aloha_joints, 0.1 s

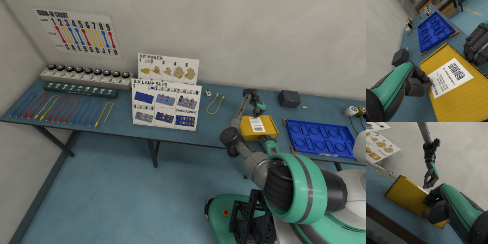R joints 19 21 -77 98 -71 -64 98, 416 59 846, 75 14 -64, 63 11 77, 15, tips 15 32 124, 21 61 125, 4 62 125, -12 62 122, -28 64 109. L joints 55 21 -43 63 76 -75 -58, 570 90 897, -1 0 -100, -18 98 0, 0, tips 13 -49 121, 21 -49 125, 4 -51 125, -12 -51 122, -28 -53 109. Torso joints 317. Base. Camera -142 527 1746, 58 2 -82, 10 -99 5
[0.952, 0.372, -0.757, 1.095, 1.323, -1.313, -1.014, 0.00, 0.013, -0.049, 0.121, 0.021, -0.049, 0.125, 0.004, -0.051, 0.125, -0.012, -0.051, 0.122, -0.028, -0.053, 0.109, 0.333, 0.366, -1.352, 1.706, -1.237, -1.117, 1.718, 0.15, 0.015, 0.032, 0.124, 0.021, 0.061, 0.125, 0.004, 0.062, 0.125, -0.012, 0.062, 0.122, -0.028, 0.064, 0.109, 0.317, 0.000, 0.000, 0.000]

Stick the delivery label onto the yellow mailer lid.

[0.948, 0.368, -0.758, 1.084, 1.322, -1.306, -1.023, 0.00, 0.019, -0.070, 0.110, 0.019, -0.034, 0.117, 0.004, -0.042, 0.120, -0.012, -0.051, 0.122, -0.028, -0.053, 0.109, 0.333, 0.366, -1.351, 1.706, -1.236, -1.117, 1.718, 0.15, 0.015, 0.032, 0.124, 0.021, 0.062, 0.125, 0.004, 0.062, 0.125, -0.012, 0.062, 0.122, -0.027, 0.064, 0.109, 0.317, 0.000, 0.000, 0.000]
